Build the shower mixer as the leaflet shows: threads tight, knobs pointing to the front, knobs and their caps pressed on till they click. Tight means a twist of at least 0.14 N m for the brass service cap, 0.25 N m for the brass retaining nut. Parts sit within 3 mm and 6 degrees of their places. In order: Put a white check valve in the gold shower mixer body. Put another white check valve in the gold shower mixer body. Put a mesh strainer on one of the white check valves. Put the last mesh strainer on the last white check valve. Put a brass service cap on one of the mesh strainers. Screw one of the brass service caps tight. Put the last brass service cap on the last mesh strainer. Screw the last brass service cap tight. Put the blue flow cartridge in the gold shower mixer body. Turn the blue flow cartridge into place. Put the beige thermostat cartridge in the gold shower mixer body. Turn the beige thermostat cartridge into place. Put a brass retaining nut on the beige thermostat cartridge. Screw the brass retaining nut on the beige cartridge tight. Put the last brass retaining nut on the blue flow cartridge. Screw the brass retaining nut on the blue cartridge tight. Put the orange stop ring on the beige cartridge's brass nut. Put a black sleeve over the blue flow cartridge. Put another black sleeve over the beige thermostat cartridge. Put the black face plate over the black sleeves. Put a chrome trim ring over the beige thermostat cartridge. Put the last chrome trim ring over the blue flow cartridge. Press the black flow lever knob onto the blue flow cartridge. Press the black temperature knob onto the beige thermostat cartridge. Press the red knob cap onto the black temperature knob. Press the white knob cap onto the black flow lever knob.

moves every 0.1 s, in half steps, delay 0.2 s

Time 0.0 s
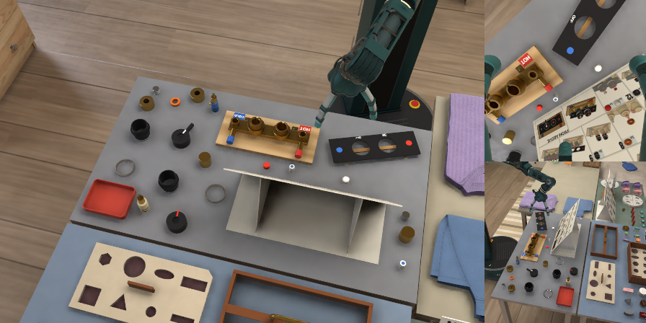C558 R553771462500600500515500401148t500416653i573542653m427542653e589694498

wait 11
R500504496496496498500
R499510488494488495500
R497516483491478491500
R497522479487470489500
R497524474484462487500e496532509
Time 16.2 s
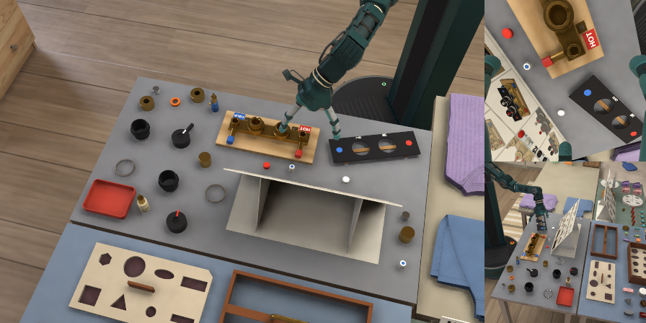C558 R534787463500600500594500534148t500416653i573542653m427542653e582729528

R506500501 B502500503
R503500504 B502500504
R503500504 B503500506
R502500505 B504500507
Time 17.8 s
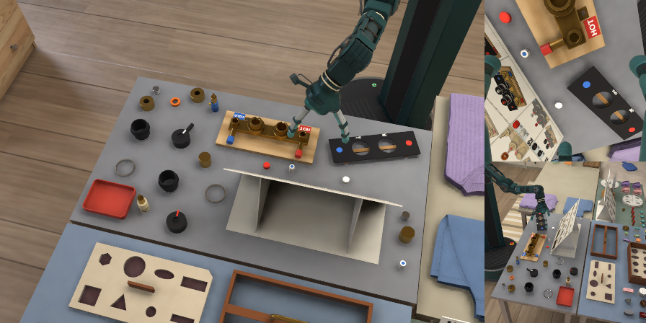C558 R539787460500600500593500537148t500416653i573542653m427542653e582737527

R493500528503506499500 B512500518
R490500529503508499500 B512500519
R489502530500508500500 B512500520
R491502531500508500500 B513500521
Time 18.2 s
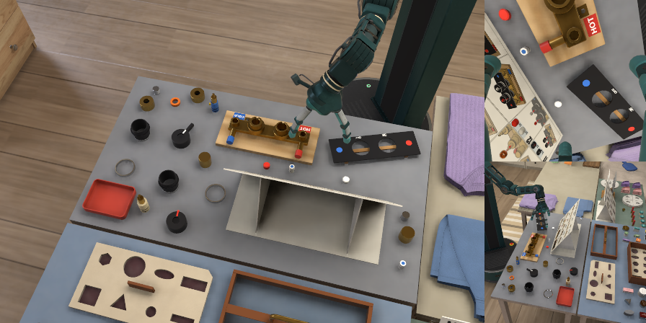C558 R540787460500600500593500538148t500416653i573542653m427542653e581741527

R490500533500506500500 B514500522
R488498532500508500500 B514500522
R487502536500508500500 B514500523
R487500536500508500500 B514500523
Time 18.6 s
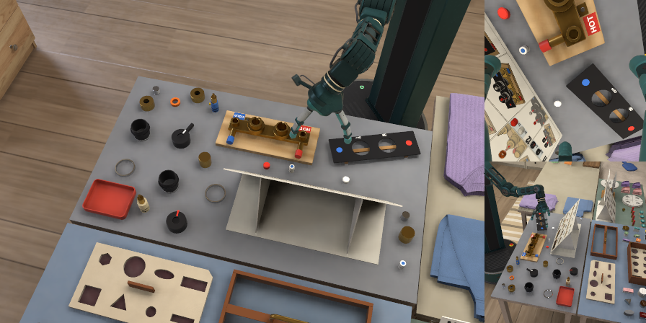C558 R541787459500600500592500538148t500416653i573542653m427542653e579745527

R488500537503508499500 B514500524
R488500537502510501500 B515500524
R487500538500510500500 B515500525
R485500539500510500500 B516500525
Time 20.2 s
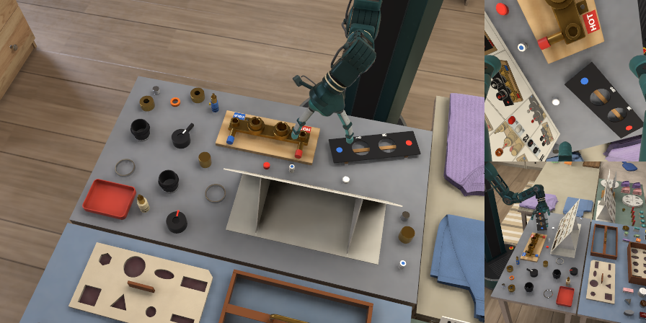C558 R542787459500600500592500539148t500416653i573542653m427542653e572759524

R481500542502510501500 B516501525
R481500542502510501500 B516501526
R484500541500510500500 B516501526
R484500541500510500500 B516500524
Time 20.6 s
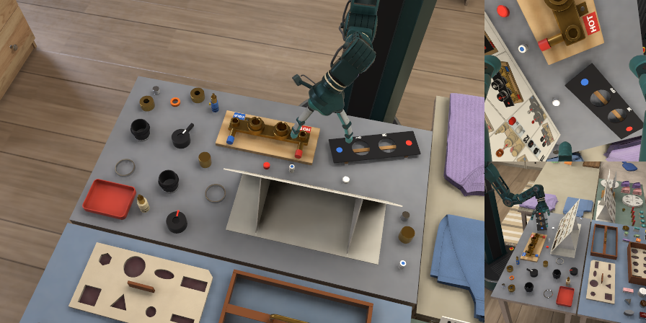C558 R541787460500600500592500539148t500416653i573542653m427542653e570761523

R482500540500510500500 B515500524
R482500540500510500500 B515500524
R485500539502510501500 B515501525
R486500538502510501500 B515500524
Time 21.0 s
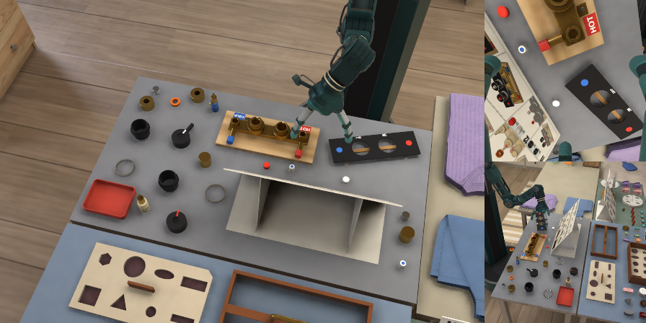C558 R541787460500600499592500539148t500416653i573542653m427542653e568764523

R484500537500510500500 B514500523
R482500536500510500500 B514500522
R484500537501508498500 B513500522
R485500535501508498500 B513500521
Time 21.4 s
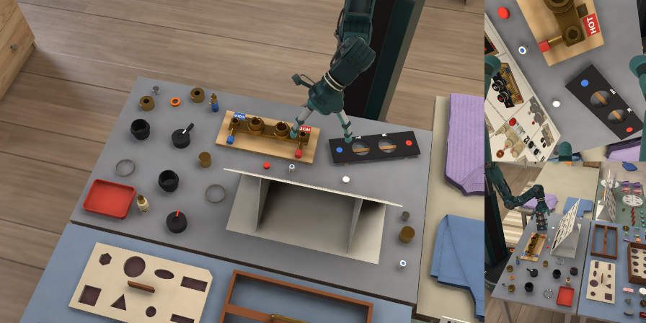C558 R541787460500600499592500539148t500416653i573542653m427542653e567766522

R486500533502508501500 B513500521
R485500530502508501500 B512500520
R485500530500508500500 B512500519
R485500530500508500500 B511500518
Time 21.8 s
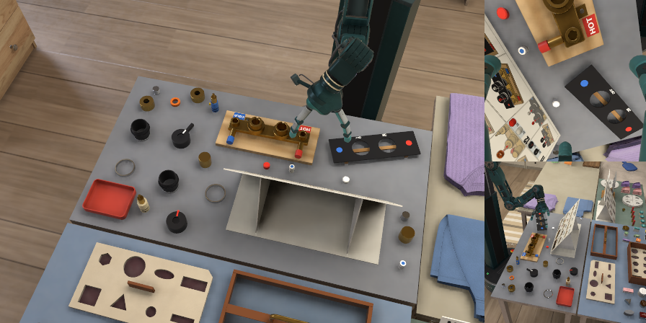C558 R540787460500600500592500539148t500416653i573542653m427542653e565767521

R487500530500508500500 B511500518
R488500528500508500500 B510500517
R487500527500508500500 B510500516
R487500525502506501500 B509500515
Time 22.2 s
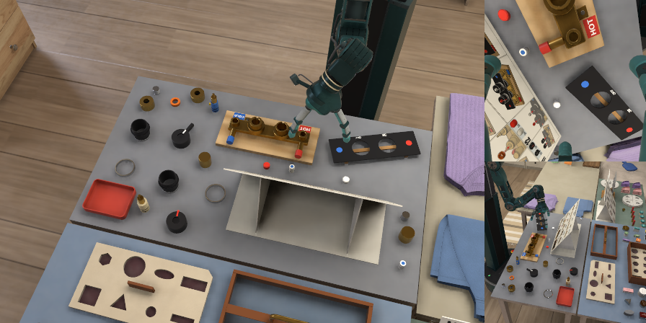C558 R540787460500600500592500539148t500416653i573542653m427542653e564768521

R488500523502506501500 B509500514
R489500521500506500500 B508500513
R489500521500506500500 B507500512
R490500520500506500500 B507500511
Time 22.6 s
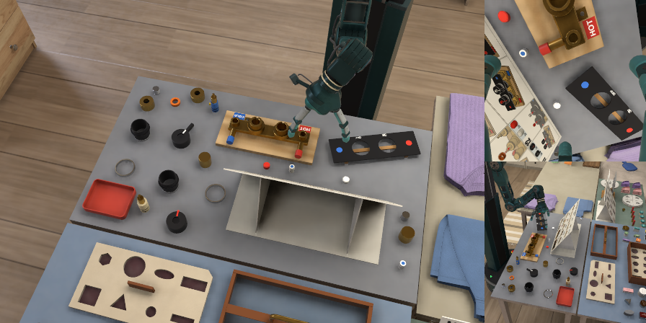C558 R539787461500600500592500538148t500416653i573542653m427542653e564768520

R489500517 B506500510
R490500515500504500500 B506500508
R491500513502504501500 B505500507
R494500513502504501500 B504500507
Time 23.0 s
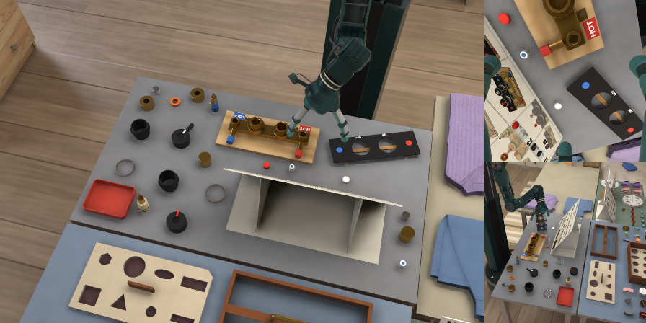C558 R539787461500600500593500537148t500416653i573542653m427542653e563769520

R495500511 B503500506
R496500509500502500500 B503500505
R495500506 B502500503
R496500504500502500500 B502500503
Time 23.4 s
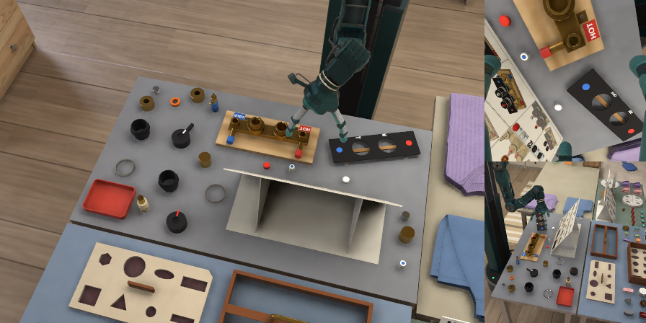C558 R538787461500600500593500537148t500416653i573542653m427542653e563769520

R496500504500502500500
R496500503
R497500501500502500500
R497500501
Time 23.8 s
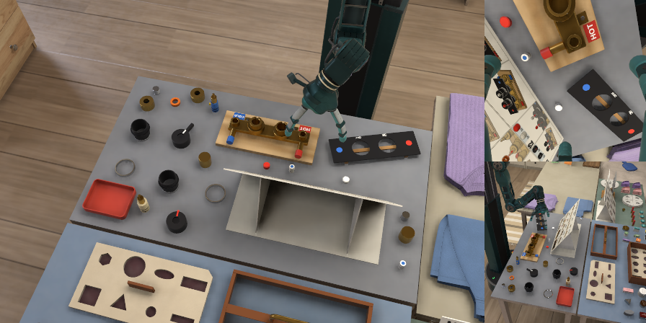C558 R537787461500600500593500537148t500416653i573542653m427542653e563769520

hold
hold
R500500500
hold
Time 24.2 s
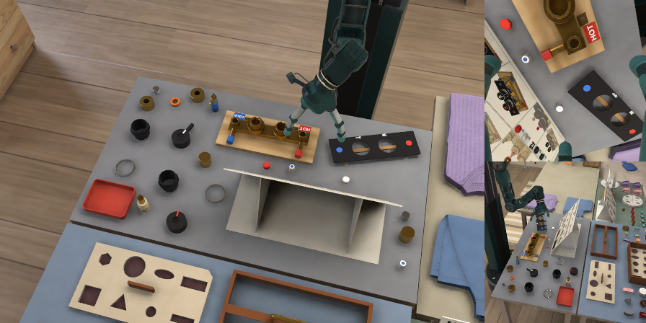C558 R537787461500600500593500536148t500416653i573542653m427542653e563769520

hold
R498502499t500502501i498499501m502499501
R496504498t500509503i489493504m511493504
R492508494500502500500t500505500i496498500m504498500
R489512490t500505499i496498499m504498499
R487512487500502500500t500507498i495497498m505497498
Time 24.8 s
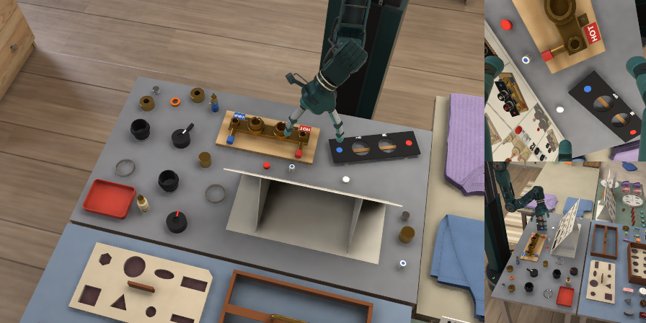C558 R536788461500600500593500536141t500421654i568539655m432539655e563769520

R486512488t500508499i493496499m507496499
R486514488500502500500t500508499i492495499m508495499
R487516487t500508499i491495499m509495499
R487514487497502501500t500507500i491495499m509495499
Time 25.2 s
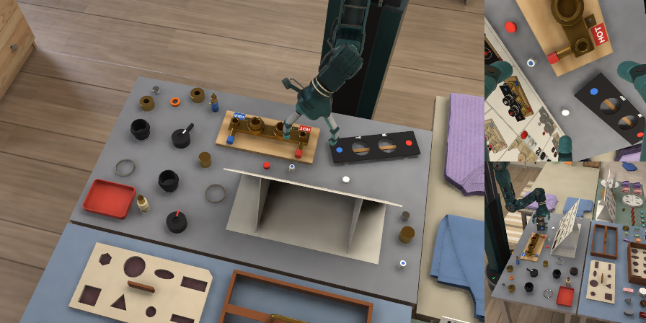C558 R534791459500600501594499534124t500429653i561535653m439535653e562769518

R487514487497504501500t500506500i490494500m510494500
R488516487t500506500i489494500m511494500
R487518485500502500500t500507500i489494500m511494500
R487524485500502500500t500508500i489494500m511494500
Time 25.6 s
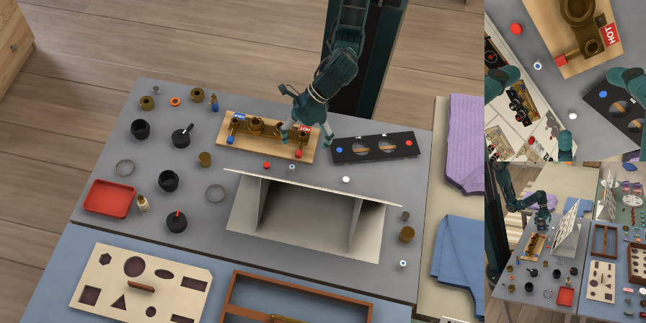C558 R531794456500600500595500532102t500438652i550529652m450529652e562769518

R486530484500504500500t500508500i490494500m510494500
R483538485500504500500t500508500i490494500m510494500
R479542483499506502500t500509500i490494500m510494500
R482544482t500512500i490494500m510494500
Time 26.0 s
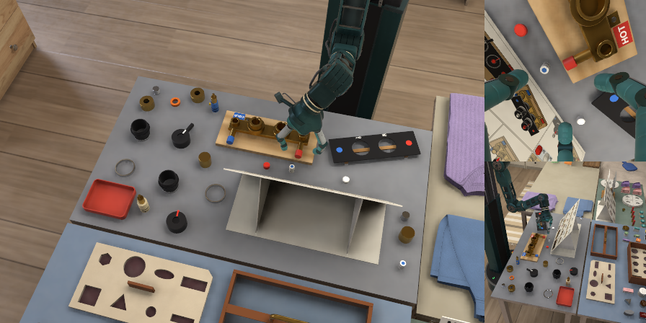C558 R528799453501600500595499530076t500447652i537522652m463522652e561769516

R485540481500504500500t500512500i490494500m510494500
R489530486500504500500t500512500i490494500m510494500
R491518491t500511500i496498500m504498500
R496508496t500511500i496498500m504498500
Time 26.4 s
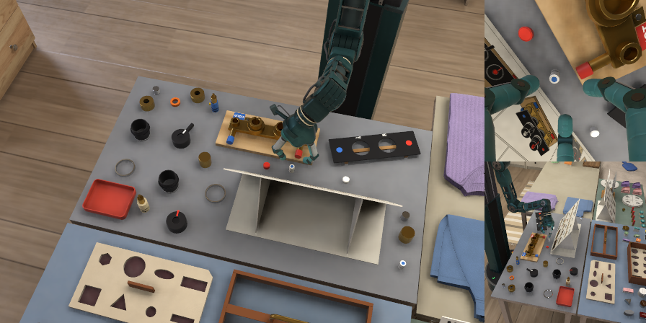C558 R524808449500600501596499527050t500461652i526515652m474515652e560768515

Rt500511500
Rt500506498i488493496m512493496
Rt500501500i499499500m501499500
Rt500503500i497498499m503498499
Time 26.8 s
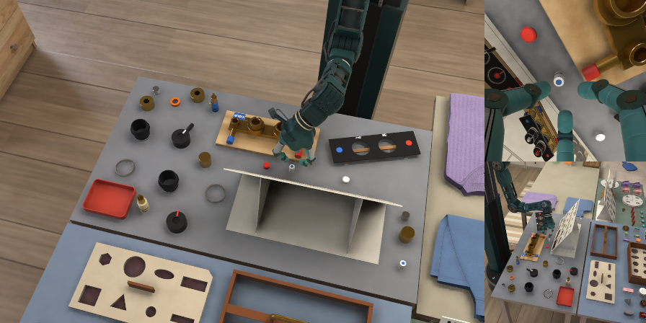C558 R524810448500600500596500527033t500474652i521512652m479512652e560768514

R500502500500496500500t500513496i488493494m512493494
R498504499500492500500t500500501i502501501m498501501
R496508498498482499500t500499501i502501501m498501501
R495510497498474499500t500496503i508505504m492505504
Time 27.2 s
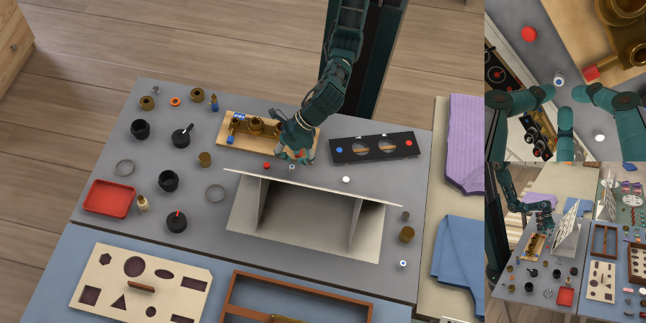C558 R524810448500600500596500528014t500482650i512507649m488507649e560768514

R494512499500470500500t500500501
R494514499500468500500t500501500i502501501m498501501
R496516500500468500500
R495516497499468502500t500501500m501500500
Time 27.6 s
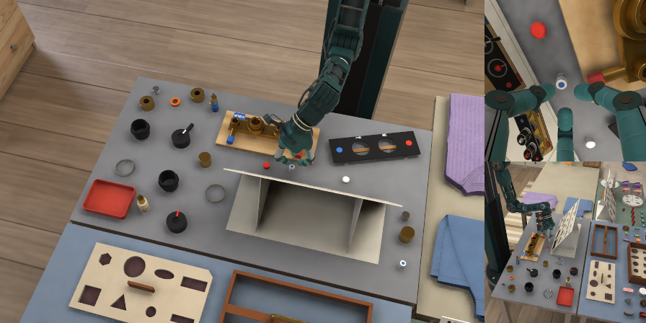C558 R522812448500600500589500545026t500478653i518510652m482510652e560769516

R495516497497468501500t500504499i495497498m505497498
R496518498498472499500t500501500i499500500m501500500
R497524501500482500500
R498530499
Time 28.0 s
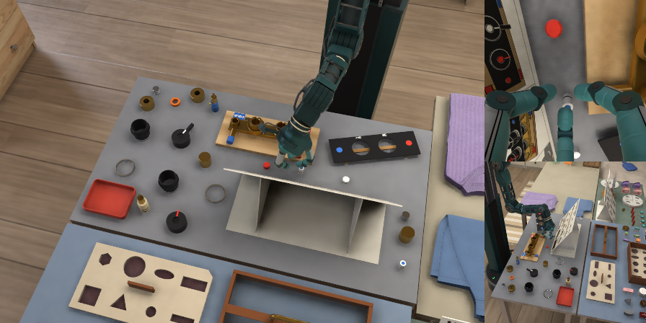C558 R521815447500600500576500565022t500481652i516509652m484509652e560769518

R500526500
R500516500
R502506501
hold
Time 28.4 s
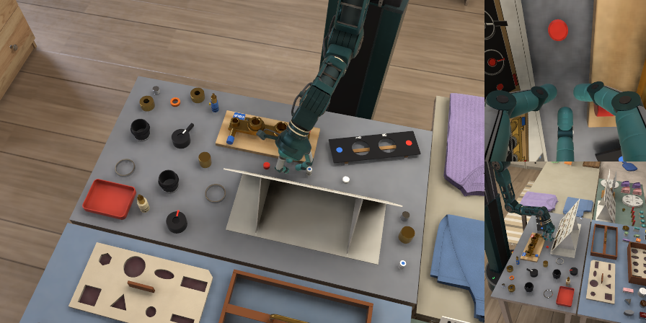C558 R521821447500600500573500569023t500480652i517510652m483510652e561769519

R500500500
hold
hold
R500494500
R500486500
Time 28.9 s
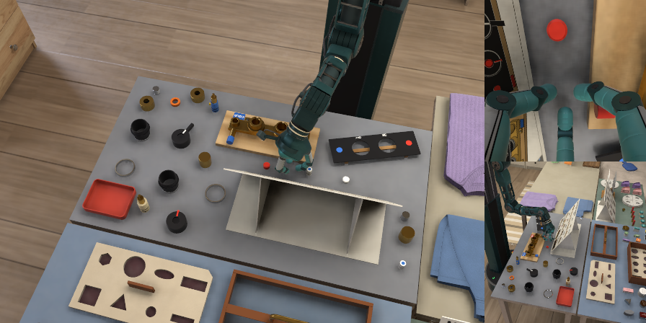C558 R521821447500600500573500569023t500480652i517510652m483510652e561769520

R502476501
R504468500
R515472496500498500500
R529482492
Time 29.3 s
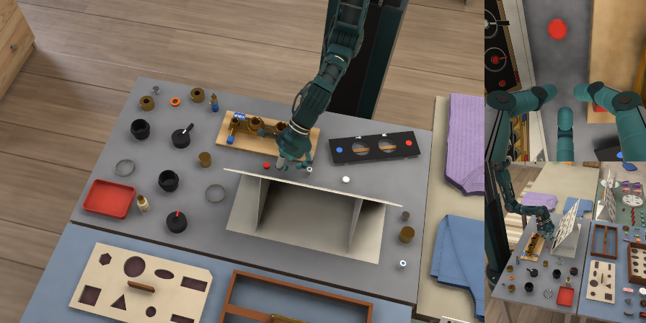C558 R521818447500600500573500569023t500480652i517510652m483510652e561769520

R538494490501496498500
R543500490501494498500
R540504491
R535508493500496500500
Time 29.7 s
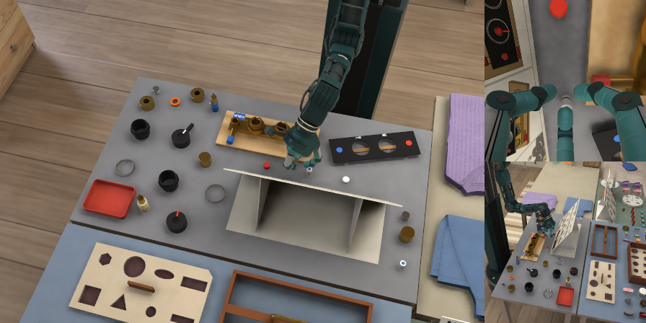C558 R528815446500600500571500570023t500480652i517510652m483510652e561769520

R524518496
R513528497
R505528498
R501520498
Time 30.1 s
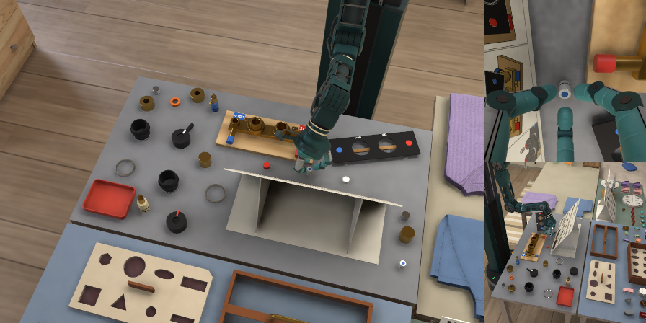C558 R534817445500600500569500572023t500480652i517510652m483510652e562769520

hold
R500502500
hold
hold
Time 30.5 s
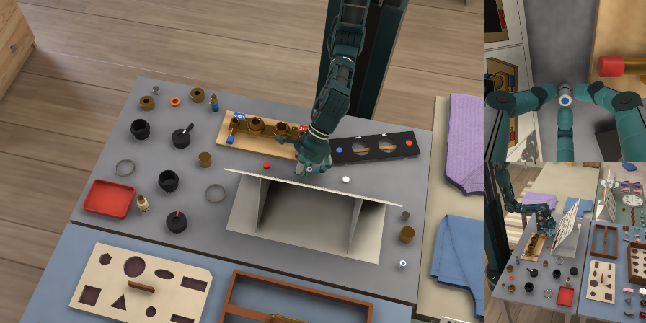C558 R534821444500600500569500572023t500480652i517510652m483510652e563769521

Rt500502500i498499500m502499500
Rt500504500i496498500m504498500
Rt500504500
Rt500504500i496498500m504498500
Rt500504500i496498500m504498500
Rt500504500i496498500m504498500
Rt500501499i499499499m501499499
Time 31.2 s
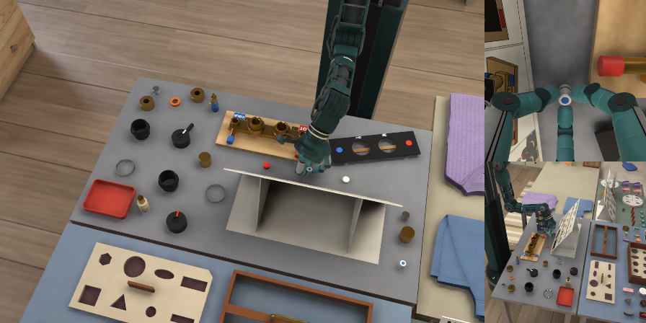C558 R534821444500600500569500572015t500484652i514508652m486508652e563769521

Rt500503498i495497497m505497497
Rt500507496i491495494m509495494
Rt500508496i489494494m511494494
hold
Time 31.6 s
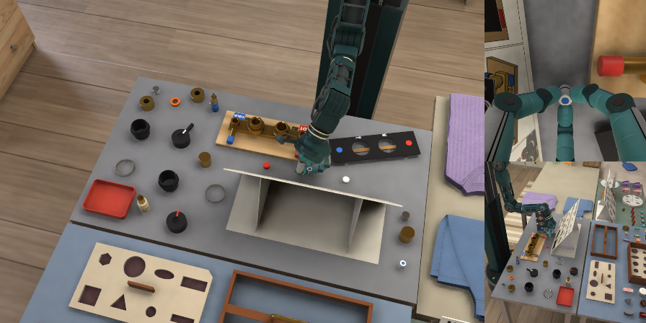C558 R534821444500600500569500572012t500486652i512507652m488507652e563769521

hold
R500494500
R502484501
R500468500
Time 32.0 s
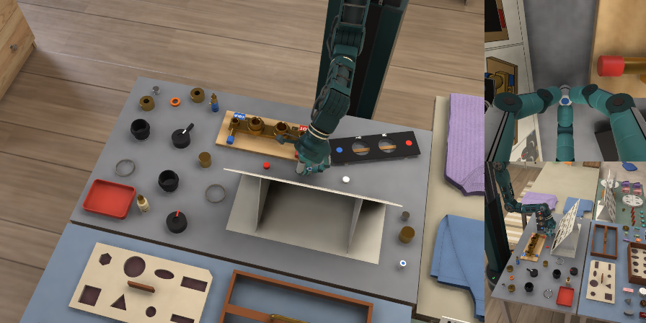C558 R534821444500600500569500572011t500486652i512507652m488507652e563769521

R499456502
R497450505
R496454512
R496466522500506500500
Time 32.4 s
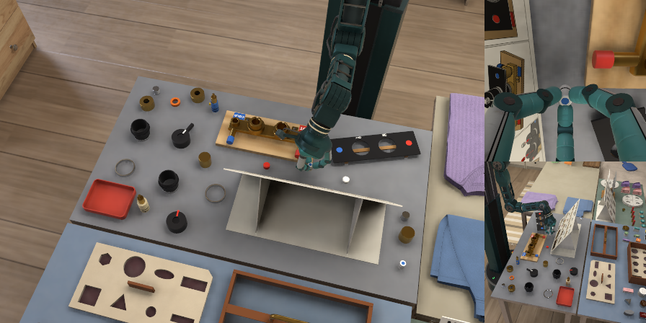C558 R534813445500600500569500572011t500486652i512507652m488507652e562769520

R496480536500514500500
R495490547502518501500
R494494553502520501500
R494498557501520498500
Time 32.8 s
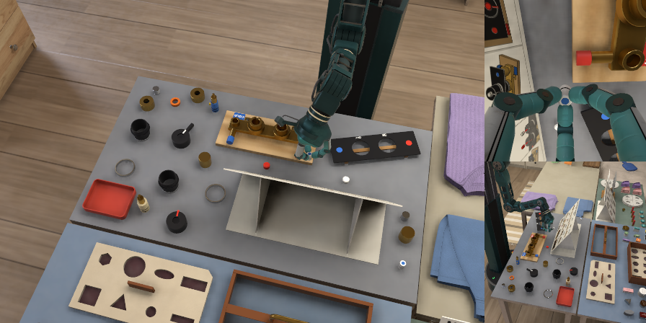C558 R533807450500600499574500568011t500486652i512507652m488507652e563769522

R494498557501520498500
R494498557500520500500
R494496557502518501500
R495498551502516501500
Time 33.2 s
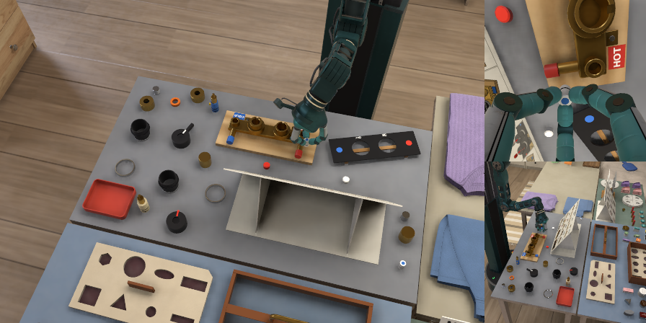C558 R532806462501600500583500556011t500486652i512507652m488507652e565770531

R495502542500516500500
R497510528500510500500
R499512511
R500510500502500501500
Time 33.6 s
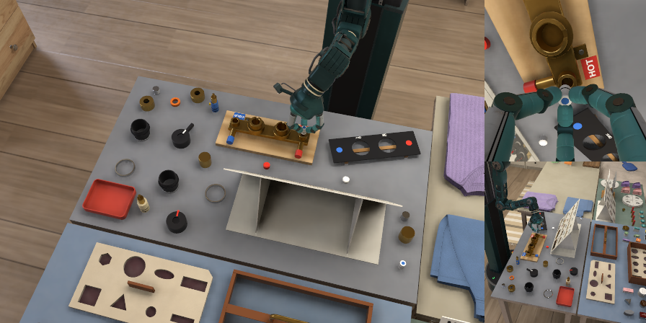C558 R531807472501600499589500546011t500486652i512507652m488507652e568769538

hold
hold
hold
hold
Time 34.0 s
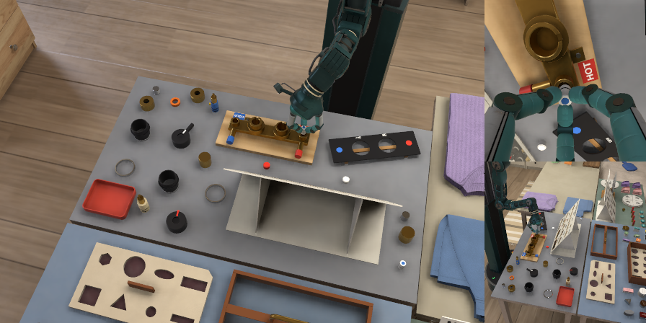C558 R531808472500600500589500546011t500486652i512507652m488507652e569769540

R499502497
R500506496
R502508496
R501508498
R500508500
R499508502
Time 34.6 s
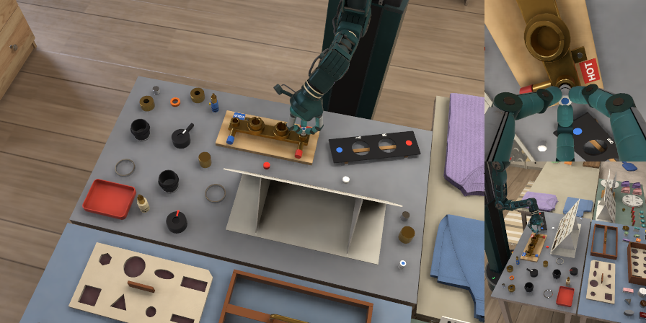C558 R531809472500600500589500546011t500486652i512507652m488507652e569769540

R500508500
R500508500
R500508500
R501508503
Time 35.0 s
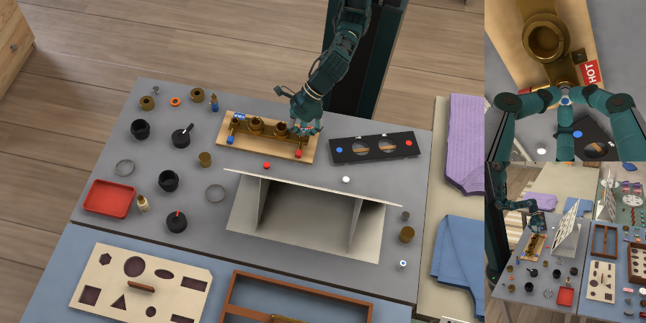C558 R531811472500600500589500546011t500486652i512507652m488507652e569769540

hold
R500502500
hold
hold
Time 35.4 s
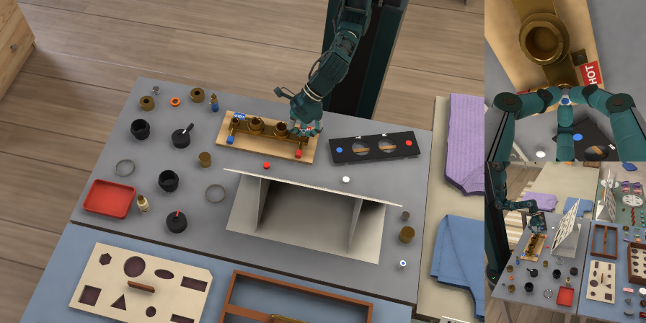C558 R531812472500600500589500546011t500486652i512507652m488507652e569769541

Rt500506497i493495496m507495496
Rt500502499i498498499m502498499
Rt500499500i501500500m499500500
Rt500499500i501501500m499501500
Rt500498500i502501500m498501500
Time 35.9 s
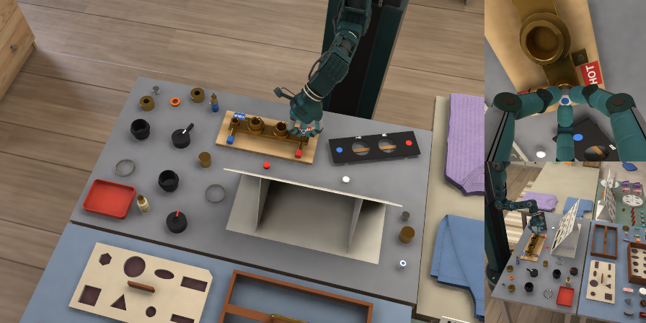C558 R531812472500600500589500546012t500486652i512507652m488507652e569769540

Rt500498500i502501500m498501500
Rt500496500i503502500m497502500
Rt500496500i503502500m496502500
Ri503502500
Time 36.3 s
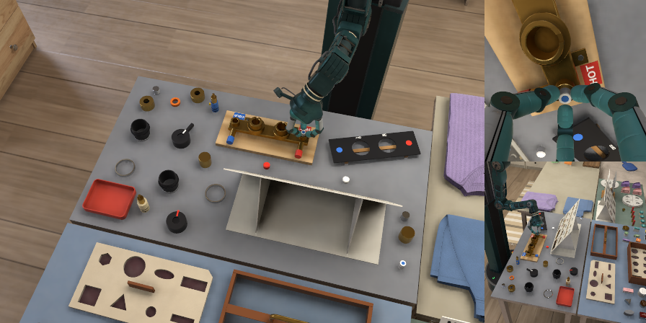C558 R531812472500600500589500546017t500483652i514508652m486508652e569769540

Rt500498500
hold
Rm499501500
hold
Ri501500500
hold
R500498500
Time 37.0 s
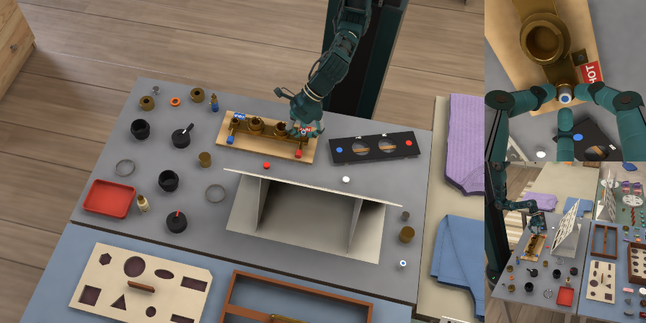C558 R531812472500600500589500546025t500479652i518510652m482511652e569769540

R500486500
R501470498
R513454493
R527444482
R551456465
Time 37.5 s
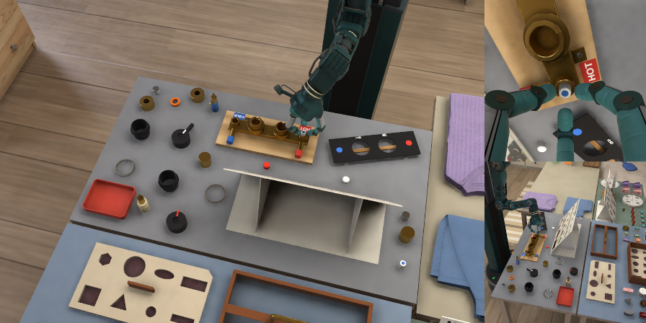C558 R531808472500600500589500546026t500479652i518511652m482511652e569769540

R574474450501502498500
R588486441
R589486439
R589488442500502500500
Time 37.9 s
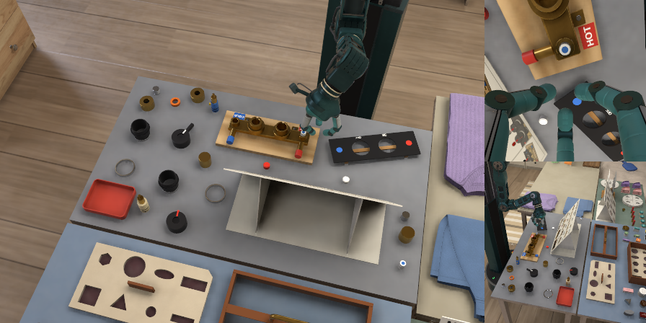C558 R543800464500600500589500545026t500479652i518511652m482511652e565769533

R589490442
R589490442
R589490442
R590488440499502497500
